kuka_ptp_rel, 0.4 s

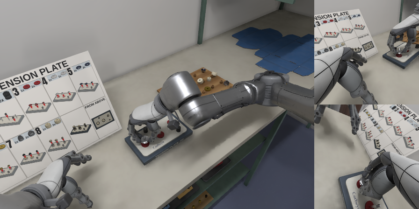R joints 46 47 -52 133 41 -81 48, 546 -81 58, 0 0 -100, 82 58 0, 24, tips 15 30 134, 26 71 135, 6 70 135, -11 45 64. L joints 62 75 -72 117 -106 26 -134, 532 127 78, -6 -45 -89, -91 40 -15, 104, tips 9 10 133, 25 -112 135, 6 -113 135, -11 -113 131. Torso joints 679. Base. Camera 189 160 601, 56 -47 -68, -67 -74 -4

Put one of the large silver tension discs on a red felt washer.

R: PTP_REL {A1 -0.90, A2 -0.46, A3 -0.75, A4 -0.65, A5 -1.42, A6 0.74, A7 -0.30}
R: GRIP(9.3)
